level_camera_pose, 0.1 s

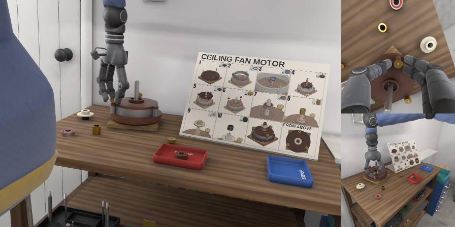R -178 247 1080, 0 100 0, -66 0 75, 29, tips 0 -28 176, 15 24 178, -15 24 178. Base. Camera 350, 2 26 96, 100 -7 0
R455562520500600500434500575029t500500500i500500500m500500500 B500500500

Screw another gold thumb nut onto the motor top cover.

R456562520500600500409500541029t500501500i500501500m500501500
